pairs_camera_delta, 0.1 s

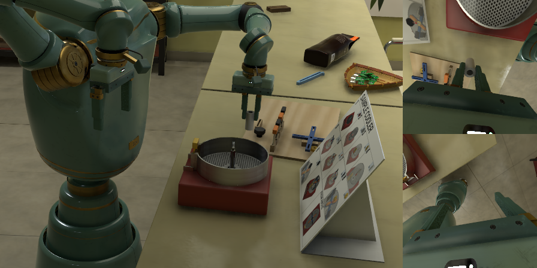R -194 -43 1472, -5 91 42, -39 37 -85, 110. L 139 -54 1902, -5 90 42, -98 -13 18, 23. Base. Camera 897, 5 -91 -42

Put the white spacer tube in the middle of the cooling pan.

R: position x=+0 y=+0 z=+0 rotation rx=+0.1 ry=+0.0 rz=-0.1 | L: position x=-12 y=-1 z=-49 rotation rx=-0.2 ry=-1.2 rz=-0.7 grip=-23 | base forward=+0 left=+0 turn_left=+0.0
